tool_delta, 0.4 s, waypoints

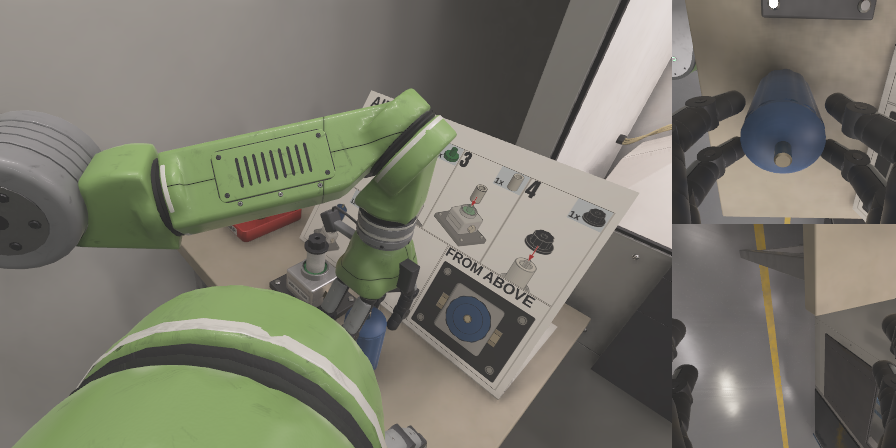R 48 340 90, 27 94 21, 73 -34 59, 126, tips 18 -74 147, 18 74 147, -18 74 147, -18 -74 147. L 70 388 324, -1 100 0, 74 0 67, 53, tips 19 35 146, 18 -34 147, -18 -34 147, -18 34 146. Base. Camera 1338, 5 58 81, 100 -8 0

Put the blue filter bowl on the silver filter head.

R500500500t500500500i500500500m500500500r500500500 L500500502501499498497t500497500i500502500m500503500r500497500 B500500500
